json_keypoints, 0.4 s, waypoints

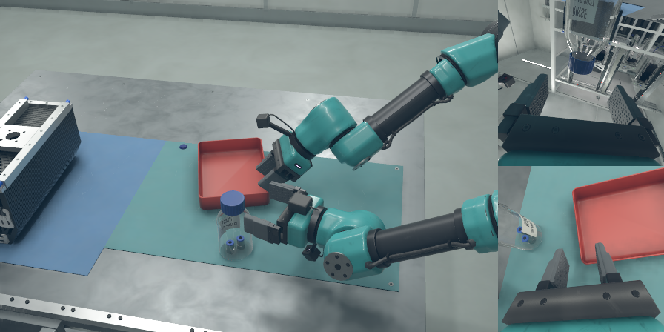R 943 -97 81, 70 12 -71, 17 -99 0, 44. L 936 76 146, 92 -39 0, 39 92 0, 94. Camera 862 901 881, 9 -79 -61, -100 -9 -4
{"right": {"points": [859.0, -110.8, 166.0, 937.4, -65.4, 81.1, 948.0, -128.3, 81.2]}, "left": {"points": [825.1, 122.5, 146.1, 957.8, 128.4, 146.3, 913.6, 23.4, 146.0]}}

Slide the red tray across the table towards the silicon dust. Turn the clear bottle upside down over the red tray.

{"right": {"points": [871.0, -102.8, 152.8, 949.2, -56.5, 67.9, 960.0, -121.2, 68.0]}, "left": {"points": [858.2, 107.3, 135.4, 989.8, 110.4, 135.6, 947.8, 10.9, 135.4]}}
